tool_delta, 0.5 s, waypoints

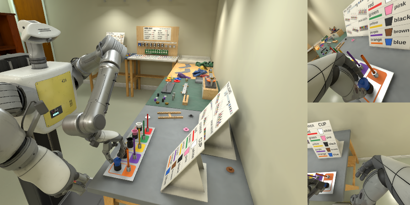R -210 357 354, -10 72 69, 77 50 -41, 47, tips 13 19 135, 26 83 135, 7 83 136, -11 44 71. L -151 507 581, 7 100 -1, -68 5 -73, 27, tips 15 -29 135, 26 -72 136, 7 -72 135, -11 -43 71. Base. Camera 579, 1 40 92, 100 -1 0

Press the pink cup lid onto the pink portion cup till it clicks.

R500500500500500500501t500500500i500500500m500500500r500500500 L505468422499500500499t500499500i500500500m500500500r500500500 B500500500
